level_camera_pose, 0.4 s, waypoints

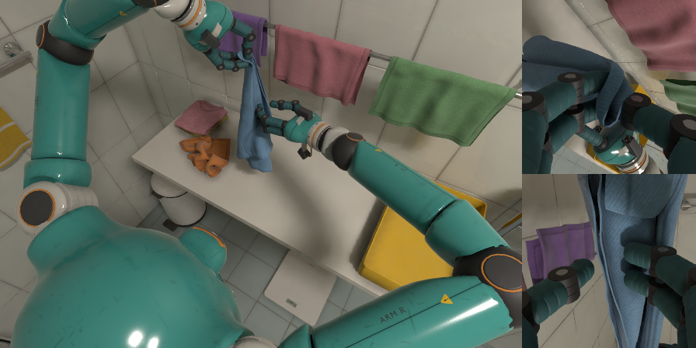R 8 467 555, -66 15 74, -75 -1 -66, 22, tips 0 -20 146, 12 19 147, -12 19 147. L -41 331 555, 50 76 42, 81 -58 9, 0, tips 0 4 143, 12 -8 145, -12 -7 145. Base. Camera 1667, -2 79 61, 100 2 0
R502617389434515574425499434022t500500500i500500500m500500500 L490583389550576542581442509000t500500500i500500500m500500500 B500500500

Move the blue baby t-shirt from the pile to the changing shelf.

R500618392435515574425499434018t500503499i500497499m500498499 Lt500490495i500509496m500508497
